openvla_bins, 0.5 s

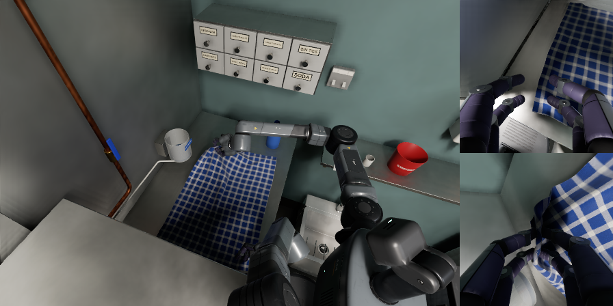R -56 -42 1281, -41 0 91, 40 90 18, 0, tips 22 -4 176, 22 14 176, -22 11 176, -22 -7 177. L 53 457 943, -62 52 58, -3 -76 65, 44, tips 22 32 176, 22 -31 176, -22 -32 176, -22 32 176. Camera 1078, 1 -64 -77

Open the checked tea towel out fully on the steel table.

132 152 147 113 135 122 0 128 128 128 128 128 128 128 128 128 128 128 128 128 128 128 128 128 128 75 128 128 128 128 128 128 128 128 128 128 128 128
